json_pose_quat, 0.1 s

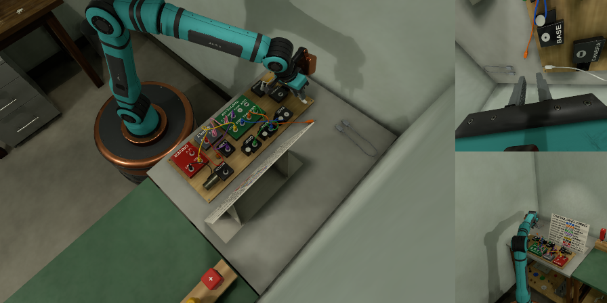R 634 546 139, 26 34 -90, -94 -11 -32, 22. Camera 1059 23 1019, -39 18 -90, 55 84 -7
{"arm": {"position": [0.634, 0.546, 0.139], "rotation": [0.222, -0.746, 0.628, 0.010], "gripper": 0.022}}

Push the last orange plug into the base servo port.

{"arm": {"position": [0.649, 0.559, 0.127], "rotation": [0.225, -0.692, 0.684, 0.056]}}
